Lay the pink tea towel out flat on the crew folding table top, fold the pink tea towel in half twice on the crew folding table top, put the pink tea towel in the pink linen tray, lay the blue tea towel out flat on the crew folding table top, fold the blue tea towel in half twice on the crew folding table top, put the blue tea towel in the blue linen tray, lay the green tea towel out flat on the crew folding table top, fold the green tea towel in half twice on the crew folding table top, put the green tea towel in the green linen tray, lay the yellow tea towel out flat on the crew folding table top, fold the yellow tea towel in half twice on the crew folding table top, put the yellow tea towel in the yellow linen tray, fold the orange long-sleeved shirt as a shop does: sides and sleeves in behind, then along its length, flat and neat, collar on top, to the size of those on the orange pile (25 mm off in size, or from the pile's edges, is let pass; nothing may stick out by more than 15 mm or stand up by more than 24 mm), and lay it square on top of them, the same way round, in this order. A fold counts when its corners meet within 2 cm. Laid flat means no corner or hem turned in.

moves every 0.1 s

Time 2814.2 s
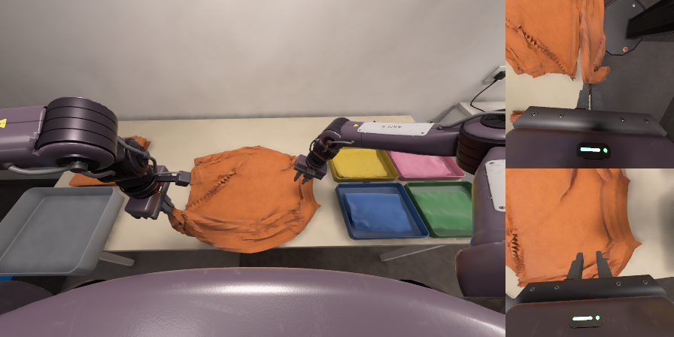C555 R547663351479598501593520469024e595552301 L444613299500600501495501400003e376525270 E500555

hold
hold
hold
hold
hold
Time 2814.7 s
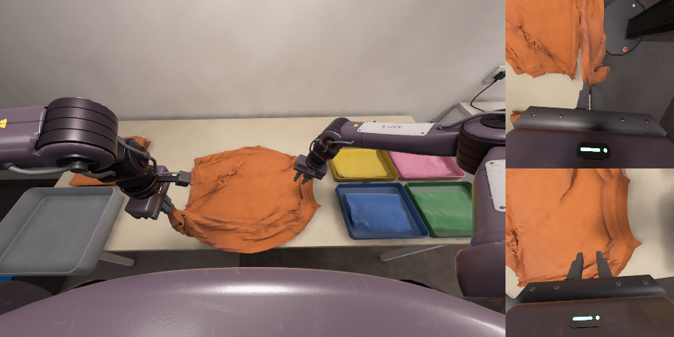C555 R547663351479598501593520469024e595552301 L444613299500600501495501400003e376525270 E500555

R498501495500501500500
R497501490500503499504
R497502482499507498500
R497502475498509498500
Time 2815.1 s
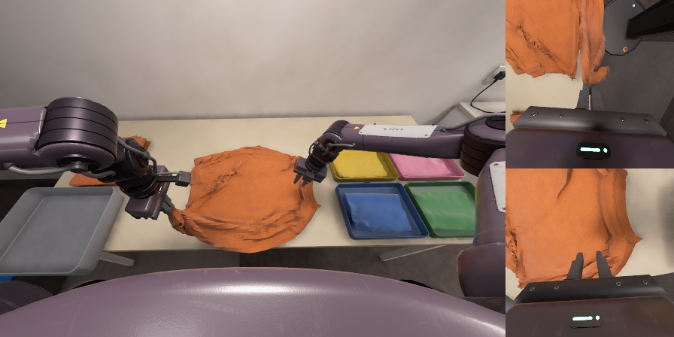C555 R547664347481598502591519464024e597552299 L444613299500600501495500400003e376525270 E500555

R497503469498511497500
R497504467498512497500
R496505467497512497500
R496505468497511497500
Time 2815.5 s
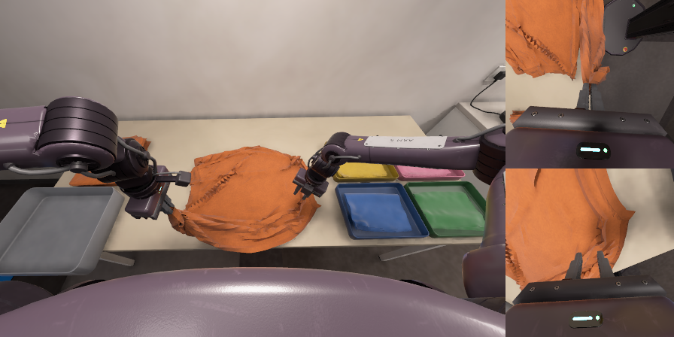C555 R546665334485599501584514448028e602553296 L444613299500600501495501400003e376525270 E500555

R495505469498511497500e510501491
R494506469498512497500
R491508470498513497500
R489511471498513496500
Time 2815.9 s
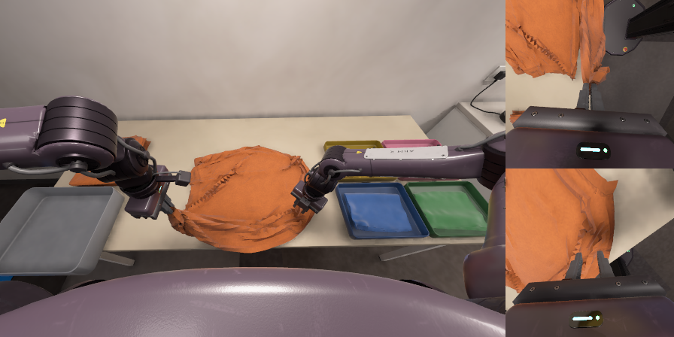C555 R543668321489599501574508433028e603555295 L444612299500600501495501400003e376525270 E500555

R487514472499513496500
R485516474499514496500
R485518475499515496500
R485518476499515497500
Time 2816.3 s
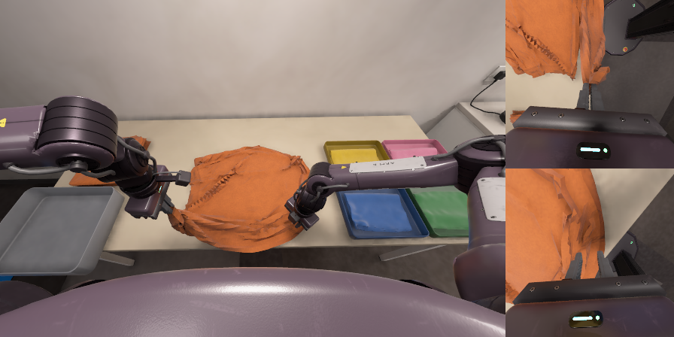C555 R538674310496600501558503418028e598562297 L444612299500600501495501400003e376525270 E500555

R486518477499513497500e492514502
R487518479500512497500e491513502
R491521484500509498500
R494522489500505499500
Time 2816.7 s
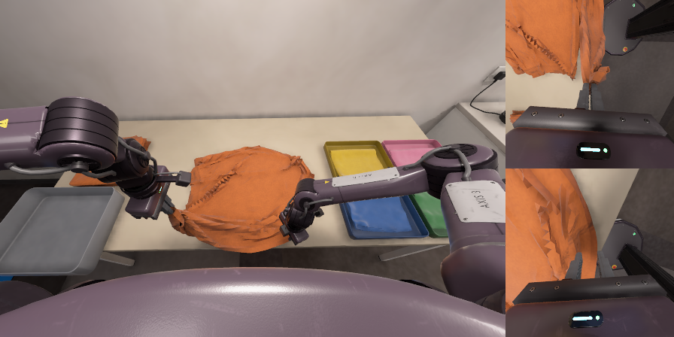C555 R533683301499600500542501409028e592570299 L444613299500600501495501400003e376525270 E500555

R497522493500502499500
R498522496
R499519498
R499515498
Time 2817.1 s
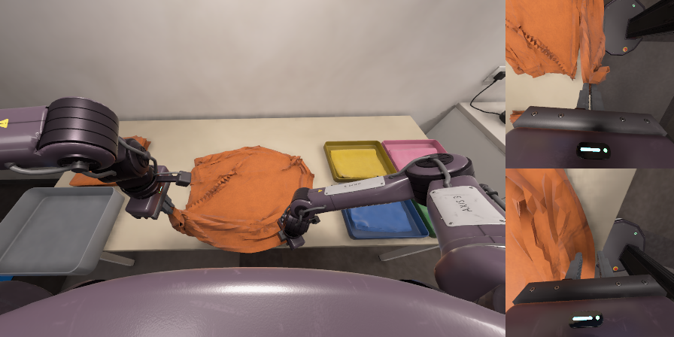C555 R532692299500600500541500409028e589576299 L444613299500600501495501400003e376525270 E500555

R499512498
R499509498
R499506500
R499504500
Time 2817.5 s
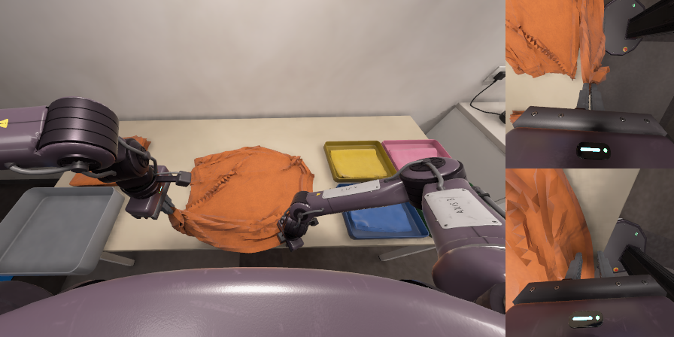C555 R532696299500600500541500409028e588578298 L444613299500600501495501400003e376525270 E500555

hold
hold
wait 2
R499504500
R499505499
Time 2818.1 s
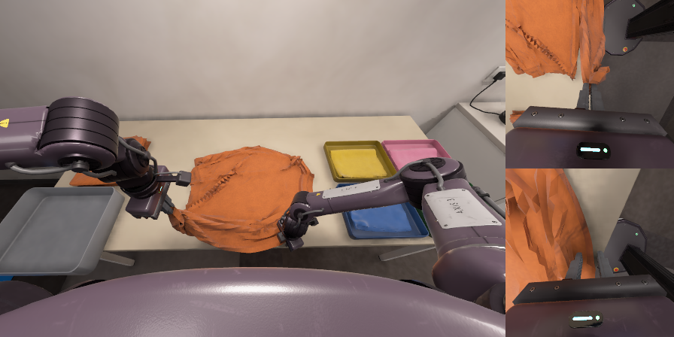C555 R532696299500600501541501409028e588579299 L444613300500600501495501400003e376525270 E500555

R500506499
hold
R499507499
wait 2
R499507499499500500497
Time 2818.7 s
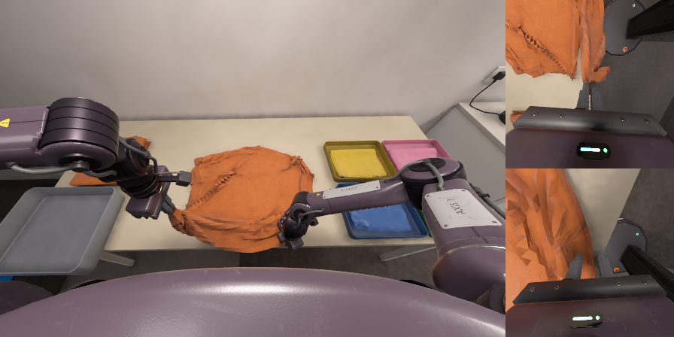C555 R532696300500600501541501409028e588579299 L444613300500600501495501400003e376525271 E500555

hold
R499507500499500499493
hold
R500506498498500499496
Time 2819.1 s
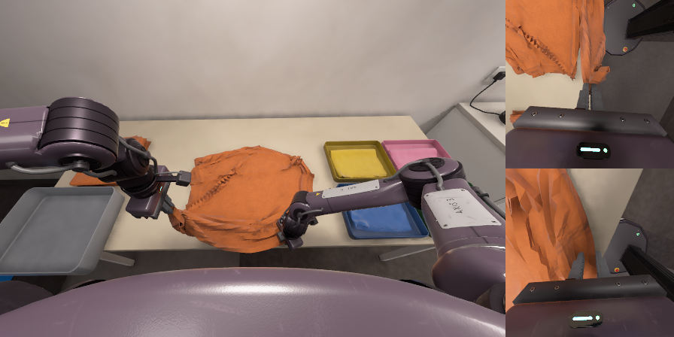C555 R532696300500600501541501409017e588579299 L444613300500600501495501400003e376525271 E500555

hold
R500507498499500500495
hold
R500507498499500499497
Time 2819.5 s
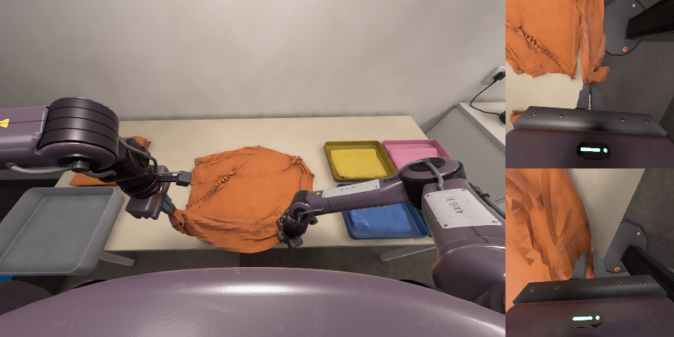C555 R532696301499600501541502409012e588579299 L444613300500600501495501400003e376525270 E500555

R500507499
R500507499499500499497
hold
R500507499
hold
R500507500
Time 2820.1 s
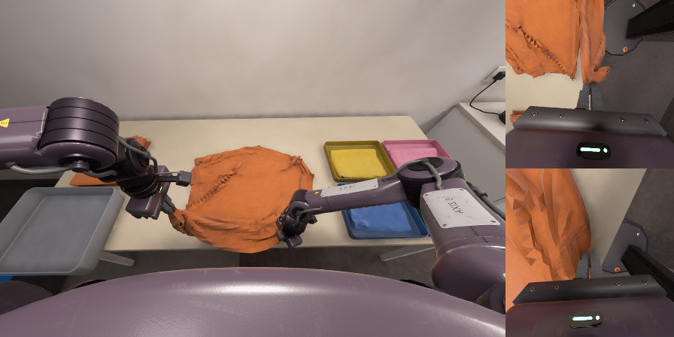C555 R532696301500600501541501409004e587579299 L444613300500600501495501400003e376525271 E500555

hold
R499507500
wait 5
R501505499499499500500 L498501500
R504502497499498500500 L499501500499499499500
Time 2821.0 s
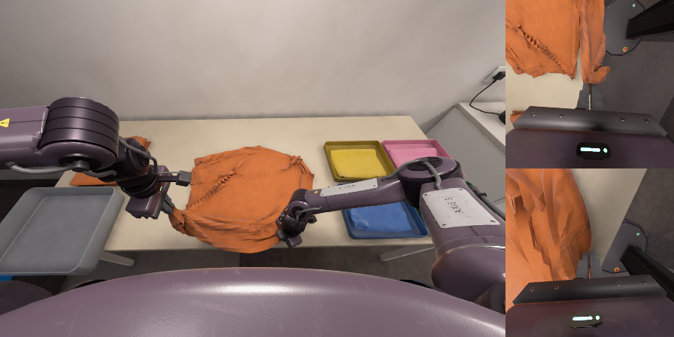C555 R532696301500600500542500409003e587579299 L444613300500600501495501400003e376525271 E500555

R508497493500496499500e513490497 L501500499498497498500
R511492490500494499500e517486496 L502500498498496498500
R513488489500494500500 L502500497497495497500
R514487488500493500500e526487487 L502500498497495497500
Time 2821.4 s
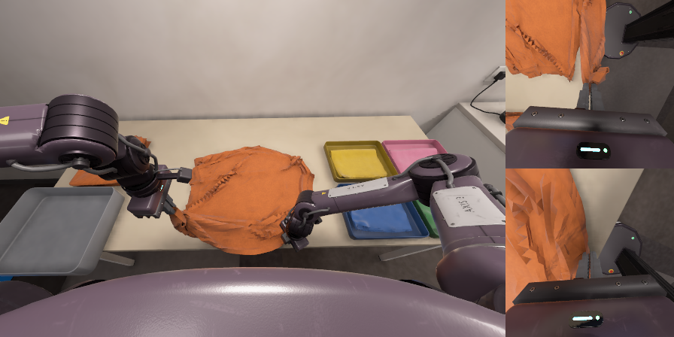C555 R536692297500600500548500413003e592575298 L445613299503600497500497400003e376526270 E500555

R515488489500492500500e529490483 L502500498497496497500
R516489490500493500500e528490482 L502500498497496497500
R517491489500493500500 L502500498497496497500
R516492490500493500500e525489480 L501500498497496498500
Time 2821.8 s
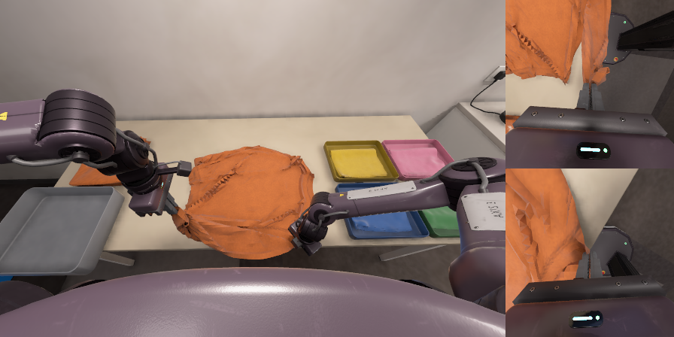C555 R544687293500600500558500419003e601571292 L447612299508599493506492400003e375526270 E500555

R514492492500495499500e525493477 L500501497497496498500
R511491494 L498501498498495498500
R506488500500504500500 L494501500499494499500
R500484506500509500500 L491501501499492501500
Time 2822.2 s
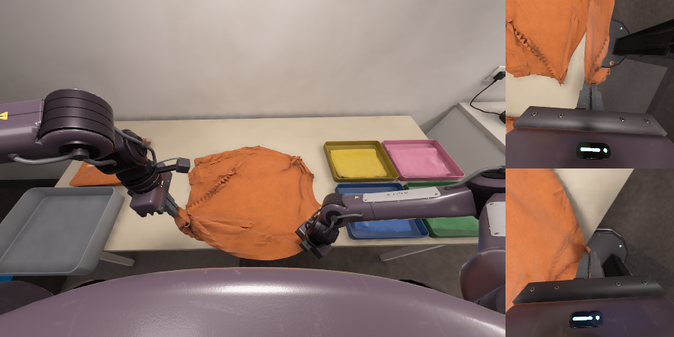C555 R549683292500600500560500420003e607569287 L447612298510599490513488402003e374528269 E500555

R496483510500512499500 L489502502499491501500
R494484513500514500500 L488504502499491501500
R492487516500515500500 L487505502500491502500
R492490518500515500500 L488506502501490503500
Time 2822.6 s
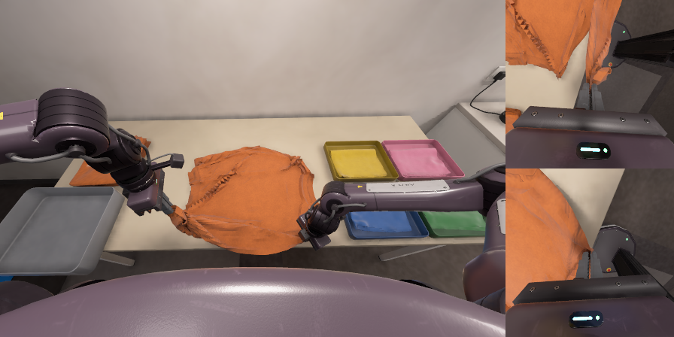C555 R547675297500600500542501409003e608566287 L443613299510599490526488404003e373530266 E500555

R492492518500515499500 L489506503501490503500
R493494516500514499500 L490506503501491503500
R494496511500510500500 L492505501501494502500
R497498507500506500500 L495503500501496501500
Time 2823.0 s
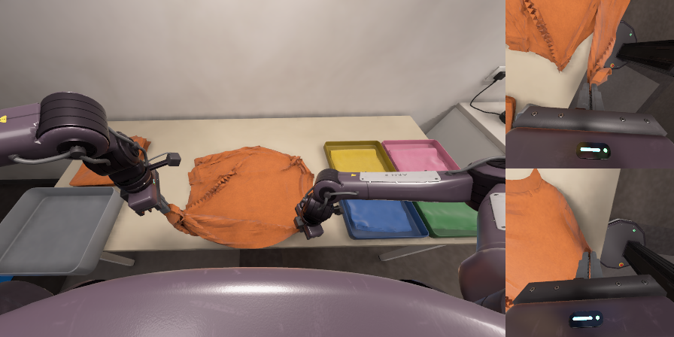C555 R545672304500600500523500403003e605566290 L440615301507599492539490408003e372531265 E500555

hold
L498501499
R498500499500500500500
hold
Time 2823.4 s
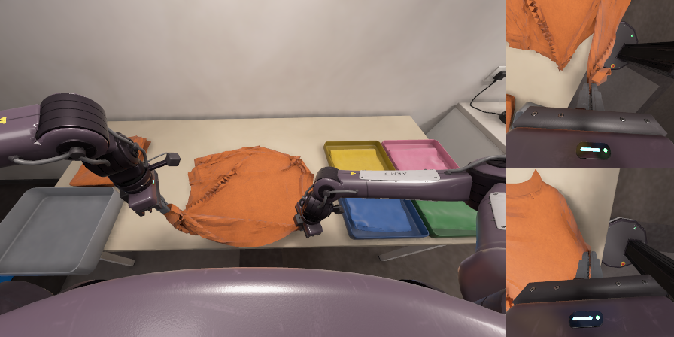C555 R545672305500600500521500402003e605566290 L439615301507600493540491409003e372531266 E500555

hold
hold
L497501499
R498501499 L496501499
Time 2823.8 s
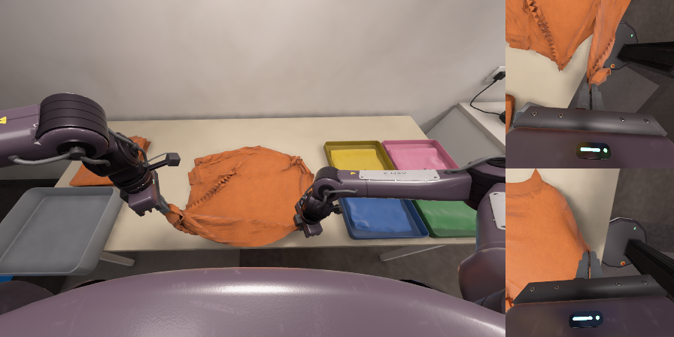C555 R545672305500600500521500402003e605566290 L439616301507600493540491409003e372532265 E500555

L496501500
hold
hold
L498501499
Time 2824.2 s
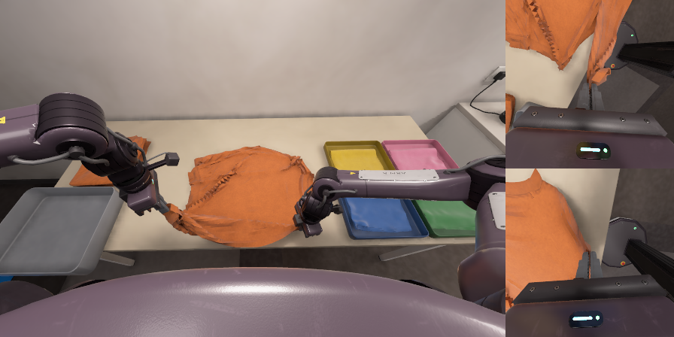C555 R544672305500600500521500402003e605566291 L439616301507600493540491409003e372532265 E500555

hold
hold
hold
hold
hold
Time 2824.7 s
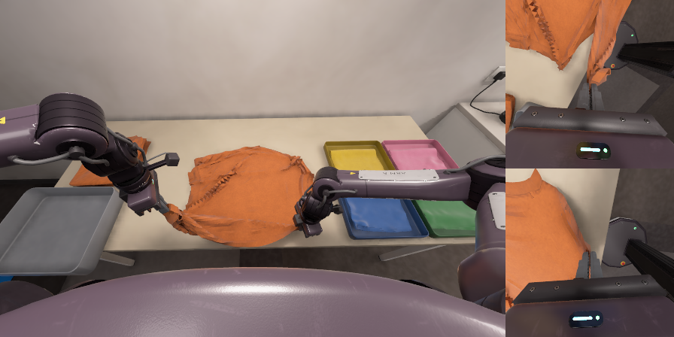C555 R544672305500600500521500402003e605566291 L439616301507600493540491409003e372532265 E500555

hold
hold
R498501501500501500500 L496504503501498500500
R497501503500503500500 L495507508501497500500
R496502506500505500500 L493512516501494501500
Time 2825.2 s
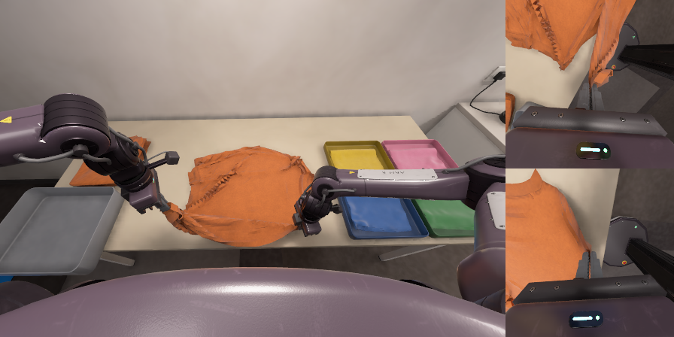C555 R544672306500600500518500402003e604567291 L438617304507600494543491410003e372532266 E500555

R495504509500506500500 L491516524502491501500e513490522
R495505511500507500500 L490519529502490501500e513492523
R495505511500508500500 L489521530503489502500e514496524
R495504511500508500500e499499502 L489522529503489502500e514498525
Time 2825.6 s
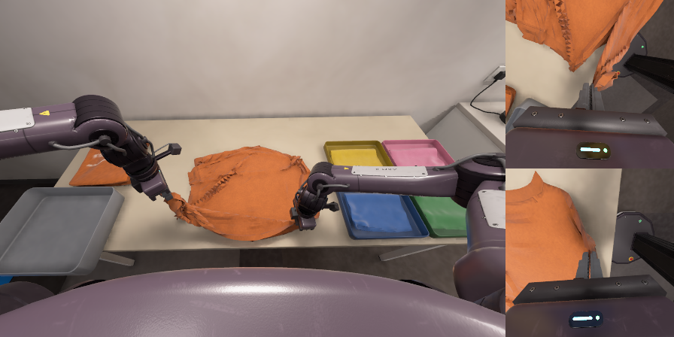C555 R542674311500600500507500400003e602568292 L434626316505600497557495418003e375531272 E500555

R495504511500508500500 L490522529503489502500e513503524
R495506511500507500500 L490524528503490501500e512510523
R495508509500507500500 L490526526503490501500e512511522
R496508508501507499500 L490528525503490501500e512514522
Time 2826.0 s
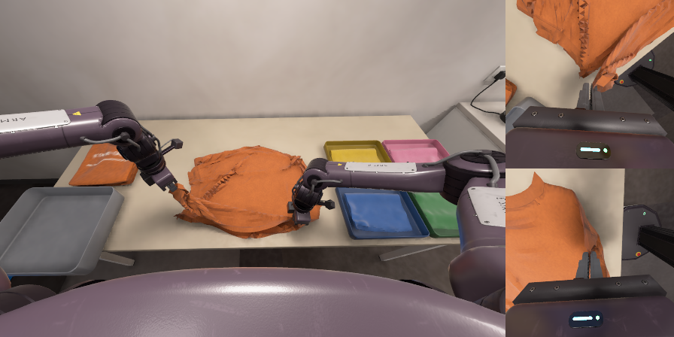C555 R541676316500600500496500400003e599569295 L430636329503600501569499428003e378535279 E500555

R497508506500506499500 L491529524503491501500e512515521
R497508506500506500500 L491530522503491501500e513515520
R496508506500506500500 L491529521503490501500e511518517
R496509505500506500500 L493529520503491501500
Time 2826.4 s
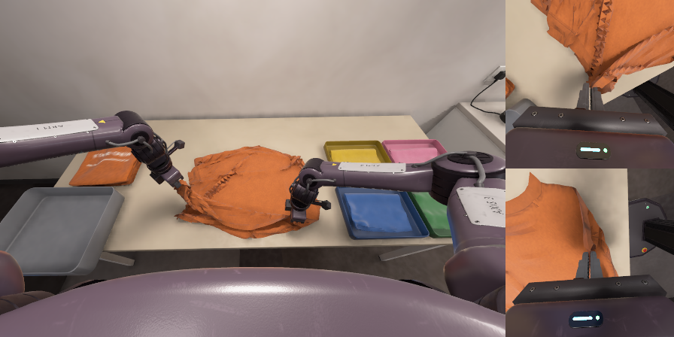C555 R539680319500600500487500401003e596571296 L427649339501600505579503438003e381544285 E500555

R496509505501506500500 L493530519503492500500
R497509504501505500500 L494530517503492500500
R498508504500505500500 L495529514503493500500
R498508503500505500500 L495529512503494499500
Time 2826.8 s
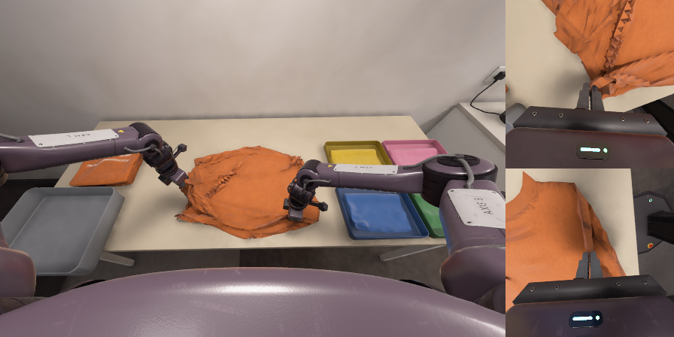C555 R539684321500600500480500402003e594574296 L425661346500600508584505446003e386551290 E500555

R498507503500505500500 L495528511503494499500
R498508503500505500500 L496528511503494499500
R498508503500505500500 L496528510503494499500
R498508502500504500500 L496527509502495500500
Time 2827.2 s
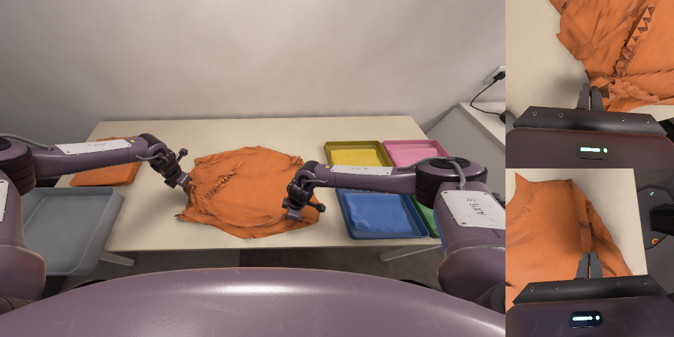C555 R539687323500600500472500404003e592576297 L424675351500599512589506455003e390559293 E500555

R498507502500503500500 L496524507502495500500e514511511
R499506502500503500500 L497521505502496499500e512509509
R499505501 L498519503502498499500
R498504500501501500500 L499518502502499500500
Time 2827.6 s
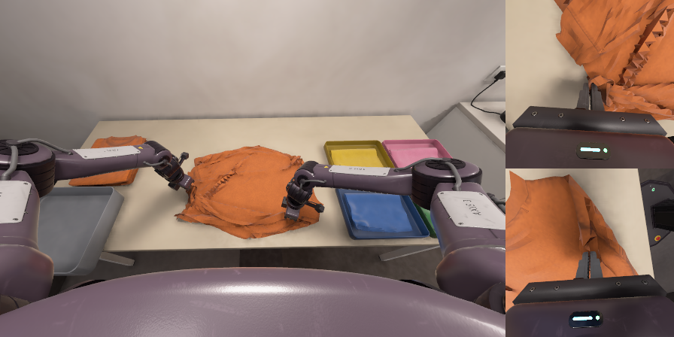C555 R538689324500600500469500405003e591577297 L423683354500599515591506460003e393563295 E500555

R498504499500501499500 L499517501502499500500
R499504499500502500500 L500515502502498500500
R499504500 L500514502
R499503500 L500511501501499500500
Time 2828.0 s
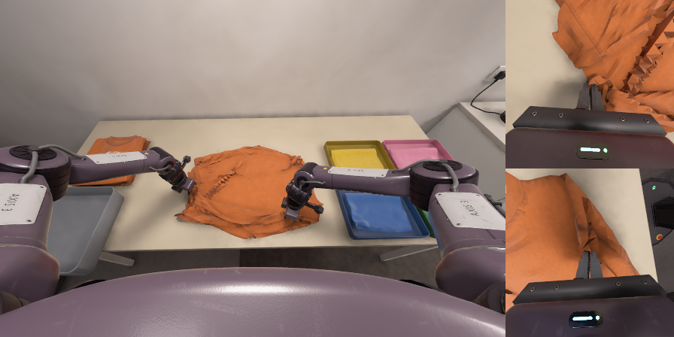C555 R538690324500600500467500406003e591578297 L423689355499599517592507461003e396568296 E500555

R498502500 L500507500
L499504500
R499501499500501499500
hold
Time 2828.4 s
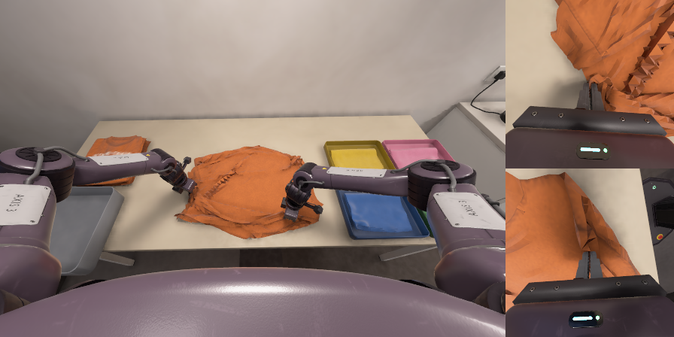C555 R538691324500600500466500406003e590579297 L423690355499599517592507462003e397569296 E500555

R499500499500500500500
hold
hold
L500500499
hold
